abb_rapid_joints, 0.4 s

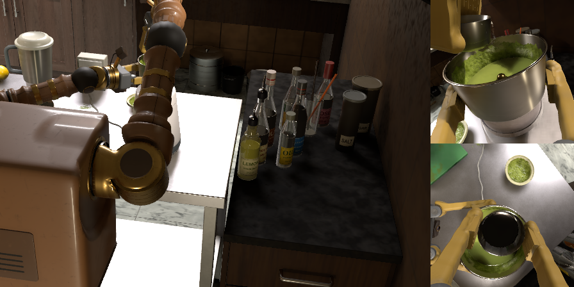R joints 125 0 18 37 -1 -64 -29, 696 -127 1198, 37 28 -89, 59 -81 -1, 49. L joints 71 10 111 73 34 19 32, 666 -126 1125, 66 -74 -10, -74 -67 1, 96. Torso joints 439. Camera -868 -455 1857, 85 7 -52, 12 -99 6
T_ROB_R: MoveAbsJ [125.2,0.2,17.5,37.2,-1.3,-64.0,-29.0], vmax, fine, tool0;
T_ROB_R: g_MoveTo 48.7;
T_ROB_L: MoveAbsJ [71.0,9.5,111.1,73.5,33.7,19.0,32.0], vmax, fine, tool0;
T_ROB_L: g_MoveTo 96.4;
Set_torso [438.8];

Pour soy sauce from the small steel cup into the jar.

T_ROB_R: MoveAbsJ [125.3,0.2,17.5,37.3,-1.3,-64.0,-29.0], vmax, fine, tool0;
T_ROB_R: g_MoveTo 40.1;
T_ROB_L: MoveAbsJ [70.8,9.7,111.0,73.8,33.9,19.0,32.1], vmax, fine, tool0;
T_ROB_L: g_MoveTo 85.0;
